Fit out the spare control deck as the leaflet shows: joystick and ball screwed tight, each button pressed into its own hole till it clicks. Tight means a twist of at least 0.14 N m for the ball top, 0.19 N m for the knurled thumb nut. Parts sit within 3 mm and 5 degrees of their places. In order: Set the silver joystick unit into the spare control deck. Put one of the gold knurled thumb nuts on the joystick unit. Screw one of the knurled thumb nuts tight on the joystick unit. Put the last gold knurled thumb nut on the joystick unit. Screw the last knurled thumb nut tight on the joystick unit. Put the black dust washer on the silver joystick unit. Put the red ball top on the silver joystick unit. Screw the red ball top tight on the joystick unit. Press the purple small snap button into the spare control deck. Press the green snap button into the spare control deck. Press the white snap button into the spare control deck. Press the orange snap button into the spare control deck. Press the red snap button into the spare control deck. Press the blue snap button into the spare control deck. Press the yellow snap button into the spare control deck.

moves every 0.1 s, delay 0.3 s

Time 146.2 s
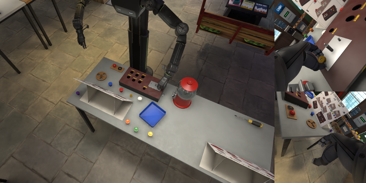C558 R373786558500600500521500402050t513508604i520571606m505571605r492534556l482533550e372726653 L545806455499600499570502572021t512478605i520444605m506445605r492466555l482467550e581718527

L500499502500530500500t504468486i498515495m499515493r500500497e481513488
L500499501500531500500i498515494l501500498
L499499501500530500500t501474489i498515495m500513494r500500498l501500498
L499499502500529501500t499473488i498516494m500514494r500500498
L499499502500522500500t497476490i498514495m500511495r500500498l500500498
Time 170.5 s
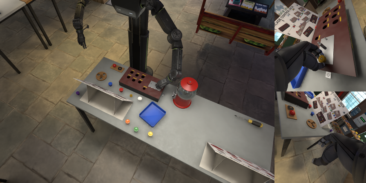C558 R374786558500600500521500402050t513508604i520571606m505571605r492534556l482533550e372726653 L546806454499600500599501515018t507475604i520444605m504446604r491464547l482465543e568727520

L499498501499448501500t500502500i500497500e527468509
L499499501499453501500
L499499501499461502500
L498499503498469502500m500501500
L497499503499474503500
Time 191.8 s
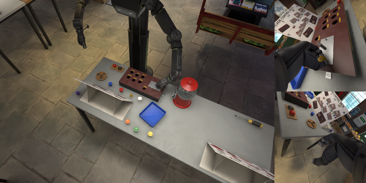C558 R374786558500600500521500402050t513508604i520571606m505571605r492534556l482533550e372726653 L546806455498600500599502513016t516475604i520446605m504447605r492466549l482467545e568729520

Lt500501500i500499500m500499500r500500501l500501501
Li500498500m500499500
Lt499501500i500498500m500498500
Lt499502500i500498500m500498500
Lt499503499i500497500m500497499
Li500499500
Lt500501500
Lt499501500r500500502l500500501
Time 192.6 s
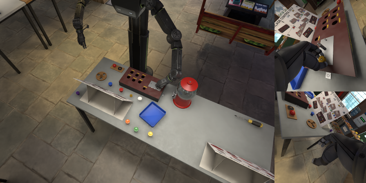C558 R373786559500600500521500402050t513508604i520571606m505571605r492534556l482533550e372726653 L546805455498600500599502512022t516478604i520442605m504443605r492466549l482468545e568728520

Lt497500501i500502500m501501501r499500506l500500505
L500500501500497500500t497499500i500501500m501500500
L501500501500492500500t498496500i500502500m501501500r500500502l500500502e508495504
L501500501500475500500t499498500i499500500r500500501l500499501
L501500501499457500500t499501500i500499500m500499500
L500499502499447500500t499503500i500497500m500498500
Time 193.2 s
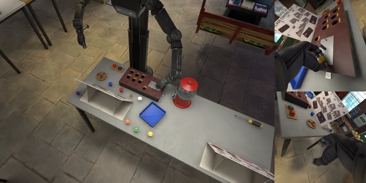C558 R373786559500600500521500402050t513508604i520571606m505571605r492534556l482533550e372726653 L546806455498600500599502513025t514480604i520443605m505442605r491467554l482468549e568728520

L500498503499445500500
L498498502499449501500e522463503
L498498502499457502500
L498498502498466503500
L498498503499472503500
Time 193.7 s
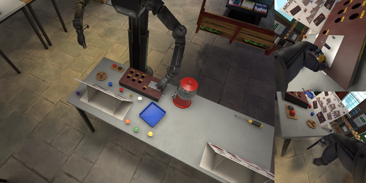C558 R374786559500600500521500402050t513508604i520571606m505571605r492534556l482533550e372726653 L546806455501600500581499558027t512480604i520440605m505441605r492467555l482467550e579722527

L498498503499475503500
L498498502499475502500
L499499501499467500500
L500499499499454500500e497535521
L502498498499441499500
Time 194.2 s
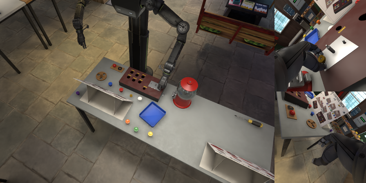C558 R373786558500600500521500402050t513508604i520571606m505571605r492534556l482533550e372726653 L545806455500600500545500589028t512481604i520440605m505441605r492467555l482467550e582714526

L504497498498433499500m500500501
L504497499498441499500t500496500i500504500m500499500
L503498501498463499500m500499500
L501499501499494499500i500505500m500499500
L500500501500526499500t500501500i500505500
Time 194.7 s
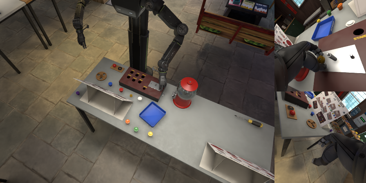C558 R373786559500600500521500402050t513508604i520571606m505571605r492534556l482533550e372726653 L545806455500600500488500599028t512481604i520440605m505440605r492467555l482467550e581726533

L500500501500549500500t501497500i500502500m500502500e520464493
L500500502501563500500t501491498i499503499m500505499r500499498l501500498
L501499502500561501500t501486496i499505498m500507498r500500497
L503498501499549501500i499506498
L504498500498536501500t500489497i499507498m500507498r500500498l500500498
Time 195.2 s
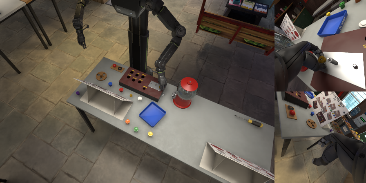C558 R373786559500600500521500402050t513508604i520571606m505571605r492534556l482533550e372726653 L545806455501600499481501598023t512478604i520445606m505439605r492467555l482467550e580728534

L505497499498528501500r500500498
L505497499499524500500t498490497r500500498l500500498
L505497498499523500500t497490497r500500498
L504497498499528500500e497515506
L503497498499539500500t494490497r500500498l500499498
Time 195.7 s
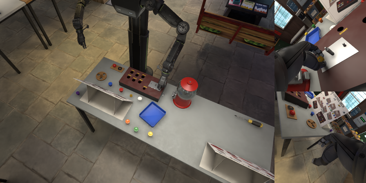C558 R373786559500600500521500402050t513508604i520571606m505571605r492534556l482533550e372726653 L544806456499600500544500590016t515473603i519448604m505443605r492466552l482467547e582715527

L502498499499550501500
L502498499499560502500
L502498499499562503500t491490497i499508498r500499499l500499499
L500498500499547503500
L499498501500528503500i499511497m500504499r500499499
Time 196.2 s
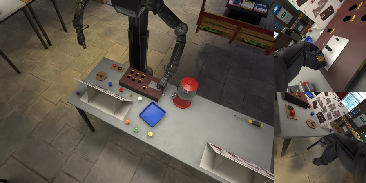C558 R373786559500600500521500402050t513508604i520571606m505571605r492534556l482533550e372726653 L545806455501600500576499565017t518474604i520445605m505443605r492467549l482466544e580719527

hold
Lt501495499i499509498m500499500r500499499
L500498503500502500500t503493498i499509497m500500499
Lt503491497i499510497m500501499r500499499
Lt504489497m500503499
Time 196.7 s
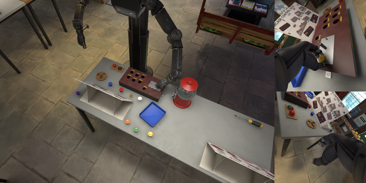C558 R373786558500600500521500402050t513508604i520571606m505571605r492534556l482533550e372726653 L546806454498600500599502515017t508474604i520444606m505445604r492466548l482465543e568728520

Lt503492498i499507498
L499498503500498500500t501498500i499502500m500501500
L499498503500491500500t500501500i500499500m500499500
L500499503500473500500t500501500i500498500m500498500
L500499502500455500500t500502500i500498500m500497500e537481524
